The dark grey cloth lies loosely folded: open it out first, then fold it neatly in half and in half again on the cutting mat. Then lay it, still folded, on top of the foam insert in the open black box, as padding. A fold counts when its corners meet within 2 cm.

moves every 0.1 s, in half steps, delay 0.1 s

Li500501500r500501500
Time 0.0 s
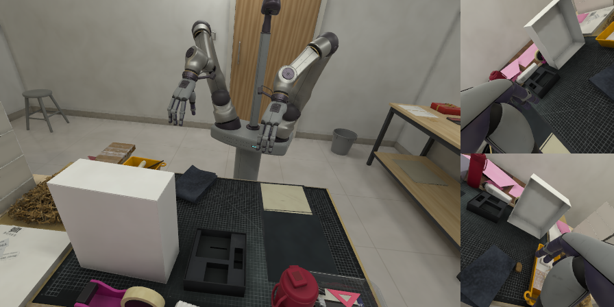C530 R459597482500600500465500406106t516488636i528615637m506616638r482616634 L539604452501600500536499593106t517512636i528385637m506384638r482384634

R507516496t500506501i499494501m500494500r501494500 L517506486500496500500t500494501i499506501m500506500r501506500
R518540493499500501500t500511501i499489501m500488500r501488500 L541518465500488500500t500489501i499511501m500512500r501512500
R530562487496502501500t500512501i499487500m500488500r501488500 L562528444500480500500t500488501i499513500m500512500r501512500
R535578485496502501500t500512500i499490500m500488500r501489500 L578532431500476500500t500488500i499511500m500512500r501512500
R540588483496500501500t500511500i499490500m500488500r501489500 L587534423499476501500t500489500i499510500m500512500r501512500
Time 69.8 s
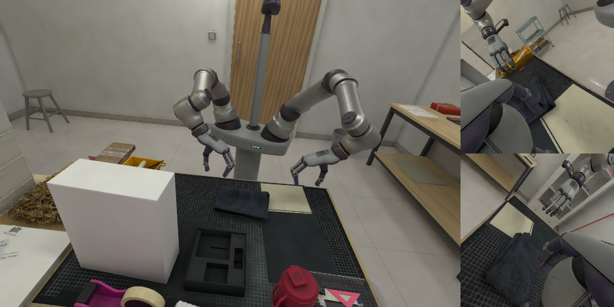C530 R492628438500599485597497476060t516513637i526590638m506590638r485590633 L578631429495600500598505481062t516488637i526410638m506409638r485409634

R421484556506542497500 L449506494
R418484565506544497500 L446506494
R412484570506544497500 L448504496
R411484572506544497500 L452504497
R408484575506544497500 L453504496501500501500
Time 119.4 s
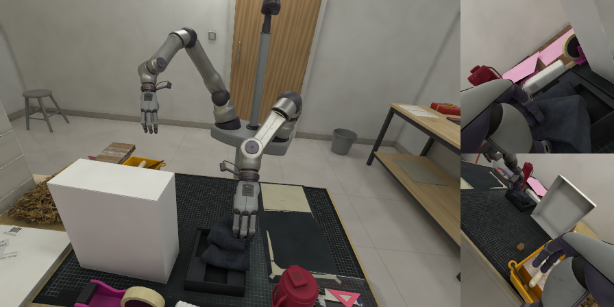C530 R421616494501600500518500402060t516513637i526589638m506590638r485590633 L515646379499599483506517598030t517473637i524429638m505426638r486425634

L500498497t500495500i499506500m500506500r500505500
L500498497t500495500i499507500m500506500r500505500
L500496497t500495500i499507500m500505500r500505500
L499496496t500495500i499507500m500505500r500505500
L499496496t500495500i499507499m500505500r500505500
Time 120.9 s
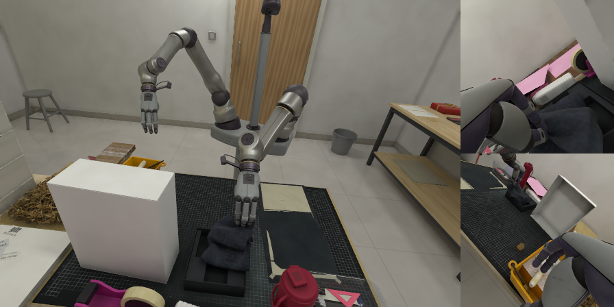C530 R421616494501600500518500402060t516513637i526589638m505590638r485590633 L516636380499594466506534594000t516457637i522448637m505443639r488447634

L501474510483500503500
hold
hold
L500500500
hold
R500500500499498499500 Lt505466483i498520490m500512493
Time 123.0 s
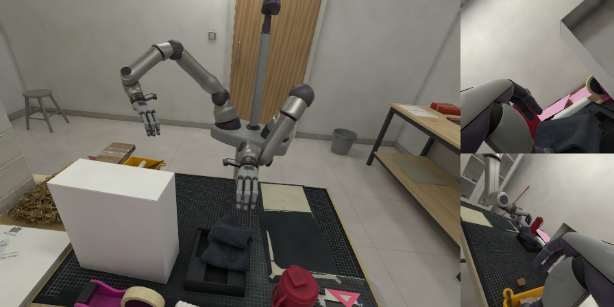C530 R422620487526591468552458425060t516513637i526589638m506590638r485590633 L517635392495571430505570571056t517485637i526413638m506412638r485412634

R500510492484484493500 L500516506494500500500
R499508493484484493500 L501512504
R499506493487484493500 L501510504497500500500
R499504496493492496500
hold
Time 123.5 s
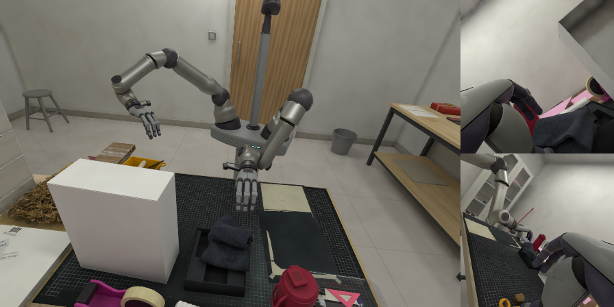C530 R422621485538584461558446440060t516513637i526589638m505590638r485590633 L517638393495568427505573568056t517485637i526413638m506412638r485412634

hold
L497502500500498500500
L489510503497496500500t500506500i501494500m500494500r499494500
L480518506497494500500t500512500i501489500m500489500r499488500
L479522504497494500500t500514500i501486500m500486500r499486500
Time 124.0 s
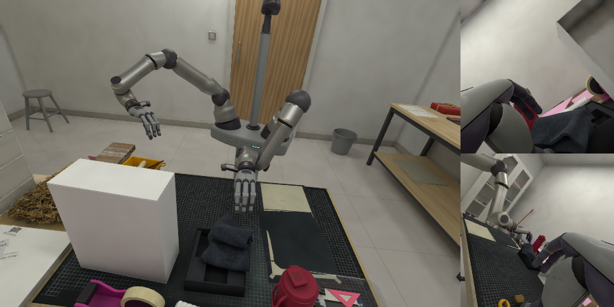C530 R422621485538584460558445440060t516513637i526589638m506590638r485590633 L515640394496567426503574567062t516488637i526409638m506409638r485409634

L479524504497496500500m500491500
L480524500497496500500
L483526494
L486526491
L486524489
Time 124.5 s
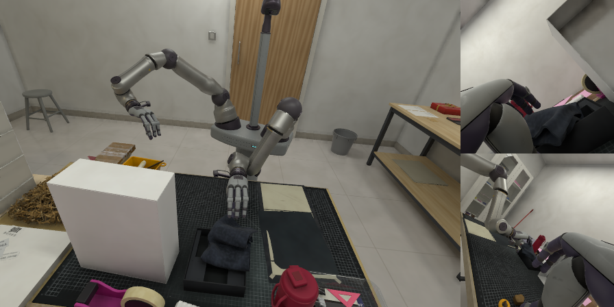C530 R422621485538584460558445440060t516513637i526589638m506590638r485590633 L510647394499566425501575566086t516500637i527398638m506398638r484397634

L487520482
L492512475
L496504470497502500500
L497502469
L500500469500500500500
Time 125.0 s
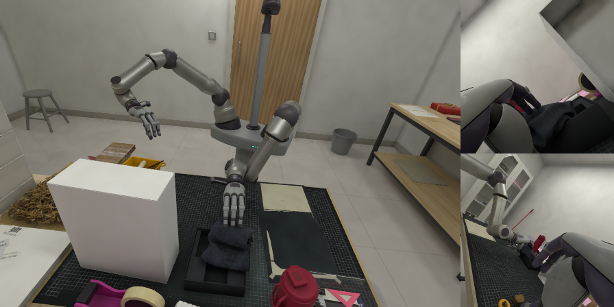C530 R422621485538584460558445440060t516513637i526589638m506590638r485590633 L508650387499565424501576565086t516500637i527398638m506398638r484397634

L499498470
L499500476
L499500482
L499500490
L500500497
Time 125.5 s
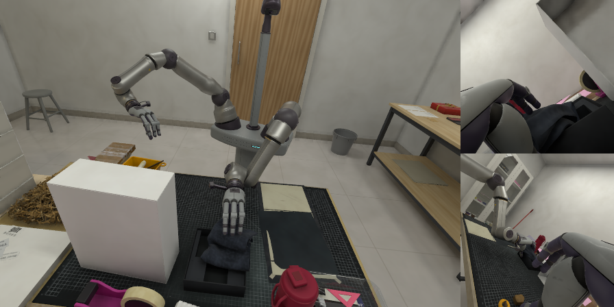C530 R422621485538584460558445440060t516513637i526589638m505590638r485590633 L507650381499565424501576565086t516500637i527398638m505398638r484397634

hold
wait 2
L500500503t500496500i500504500m500503500r500503500
L499500504t500494500i499506500m500505500r500505500
L497498506t500494500i499506500m500505500r500505500
L500496506t500494500i499506500m500505500r500505500
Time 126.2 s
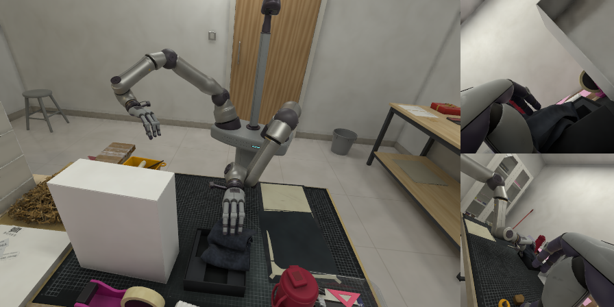C530 R422621485538584460558445440060t516513637i526589638m506590638r485590633 L507650381499565424501576565078t517496637i527402638m505401638r484401634

L501496504t500494500i499506500m500505500r500505500
L500498503t500495500i499506500m500505500r500505500
L499498504t500495500i499506500m500505500r500505500
L500498506t500495500i500505500m500505500r500505500
L501498504t500495500i500505500m500505500r500505500
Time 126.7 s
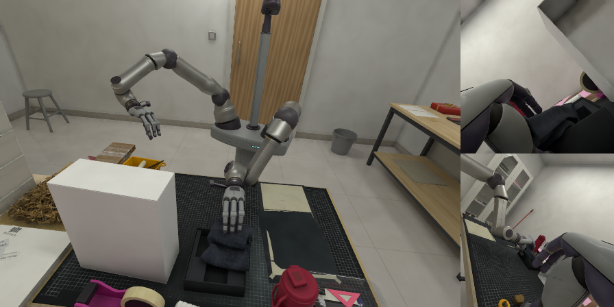C530 R422621485538584460558445440060t516513637i526589638m505590638r485590633 L507649382499565424501576565062t517488637i526411638m505408638r485408634

L500498503t500496500i500505500m500505500r500505500
L499498504t500496500i500505500m500505500r500505500
L500498506t500496500i500505500m500505500r500505500
L501498504t500496500i500505500m500505500r500505500
L500496503t500496500i500504500m500505500r500505500
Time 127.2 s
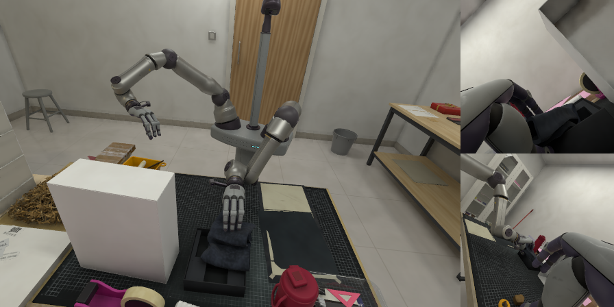C530 R422621485538584460558445440060t516513637i526589638m506590638r485590633 L507649384499565424501576565048t517482637i525418638m505416638r485416634

L499496504t500496500i500504500m500505500r500505500
L500498506t500496500i500504500m500505500r500505500
Lt500496500i500504500m500505500r500505500
L501502501t500496500i500504500m500505500r500505500
L501502501t500496500i500504500m500505500r500505500
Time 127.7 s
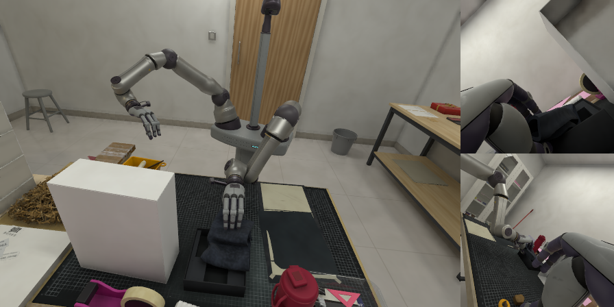C530 R422621485538584460558445440060t516513637i526589638m506590638r485590633 L507648385499565424501576565035t517476637i525425638m506424638r486423634

L500502503t500496500i500505500m500505500r500505500
L500502503t500496500i500505500m500505500r500505500
Lt500496500i500505500m500505500r500505500
L500504503t500495500i500505500m500506500r500505500
Lt500495500i499505500m500506500r500505500
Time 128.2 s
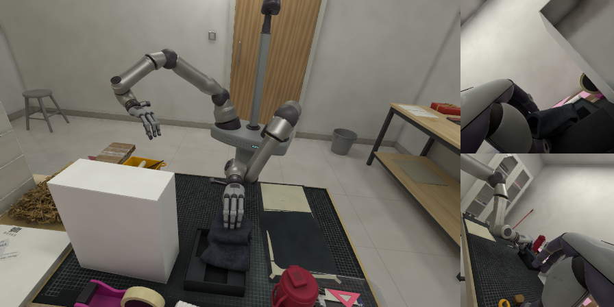C530 R422621485538584460558445440060t516513637i526589638m505590638r485590633 L507649385499565424501576565024t517471637i524431638m505430638r487431634

Lt500495500i499506500m500507499r500505500
Lt500494500i499506500m500507499r500505500
Lt500493500i499507500m500508499r500506500
L500498500t500492499i499508499m500508499r501506500
Lt500497499i499510499m500503498r501506499
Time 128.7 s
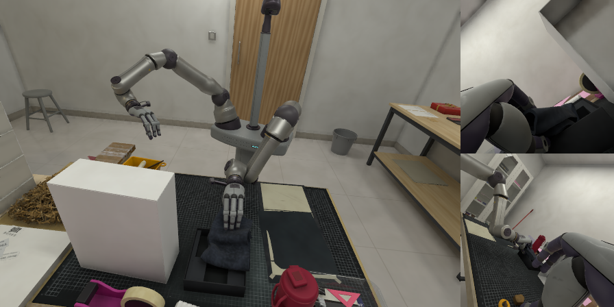C530 R422621485538584460558445440060t516513637i526589638m505590638r485590633 L507649385499565424501576565016t516468638i524436639m505436640r487438634

L499496501t501494499m500504498r501507499
L496484507501496501500t502480495i499512496m500509496r501507499
L493468513501490501500t504466488i499518491m500513494
L490462516500486500500t505457482i498524488m500515493
L491466514500486500500m500515493
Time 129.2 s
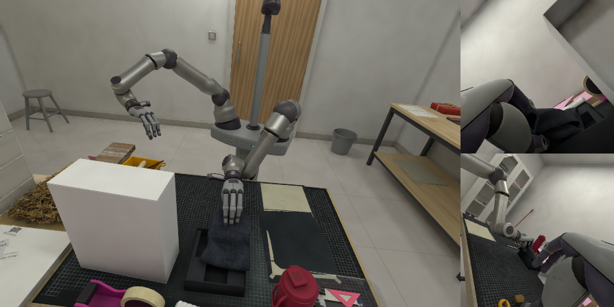C530 R422621485538584460558445440060t516513637i526589638m505590638r485590633 L506644387502566425498575566010t515465637i523440639m505438639r488445634

L494478508
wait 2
Lt506461482
Lm500516492
L500496503497500500500
L494484517494498500500
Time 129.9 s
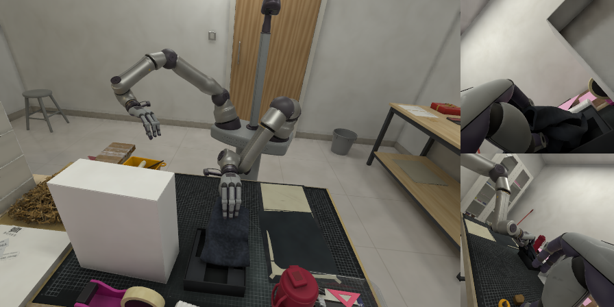C530 R422621485538584460558445440060t516513637i526589638m505590638r485590633 L505640389506566425495575565009t515464637i523440639m506438639r488444635

L489478531490498499500
L484490538489498497500
L483510537490498499500i498525489
L484528530492498500500
L489542525492500500500
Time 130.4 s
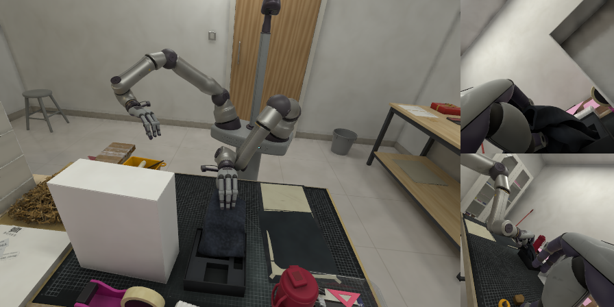C530 R422621485538584460558445440060t516513637i526589638m506590638r485590633 L502638396507559420495581559008t515463637i523439639m506438640r488444635

L491548520494500500500t506461483i498526488
L494548514496500499500
L497540508
L499532504
L500516500
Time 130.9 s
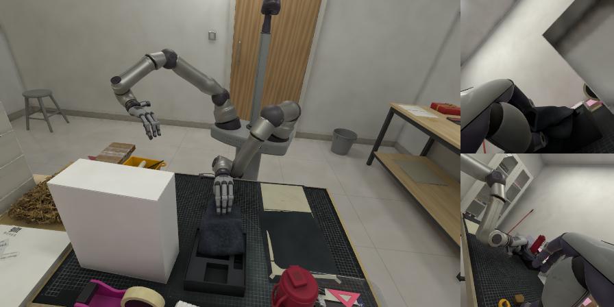C530 R422621485538584460558445440060t516513637i526589638m506590638r485590633 L500650401507555417496583555008t515463637i523439639m505437640r488444635

hold
hold
hold
hold
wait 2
L496474513501498499500
